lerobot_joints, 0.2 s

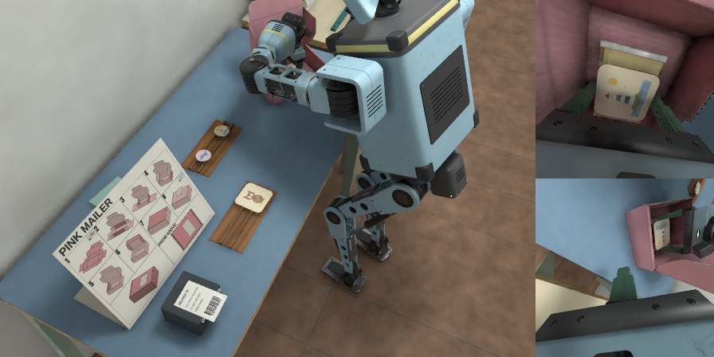R joints 117 85 -103 128 -76 48 -126, 401 -272 924, 21 58 -79, 27 74 62, 0. L joints 99 6 -85 84 -107 91 -31, 476 -39 844, 0 0 -100, -95 32 0, 94. Torso joints 415. Base. Camera -465 1170 2041, 42 -48 -77, -75 -66 0
{"right_j1.pos": 116.8, "right_j2.pos": 85.1, "right_j3.pos": -103.0, "right_j4.pos": 128.4, "right_j5.pos": -75.7, "right_j6.pos": 47.5, "right_j7.pos": -126.3, "right_grip.pos": 0, "left_j1.pos": 99.1, "left_j2.pos": 5.6, "left_j3.pos": -85.2, "left_j4.pos": 84.3, "left_j5.pos": -107.1, "left_j6.pos": 91.3, "left_j7.pos": -31.1, "left_grip.pos": 86, "t1.pos": 414.9, "forward.pos": 0.0, "left.pos": 0.0, "turn_left.pos": 0.0}

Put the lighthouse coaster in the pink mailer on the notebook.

{"right_j1.pos": 116.8, "right_j2.pos": 85.1, "right_j3.pos": -103.0, "right_j4.pos": 128.4, "right_j5.pos": -75.7, "right_j6.pos": 47.5, "right_j7.pos": -126.3, "right_grip.pos": 0, "left_j1.pos": 99.0, "left_j2.pos": 5.5, "left_j3.pos": -85.3, "left_j4.pos": 84.3, "left_j5.pos": -107.2, "left_j6.pos": 91.2, "left_j7.pos": -31.1, "left_grip.pos": 81, "t1.pos": 414.9, "forward.pos": -0.2, "left.pos": -0.2, "turn_left.pos": 0.0}
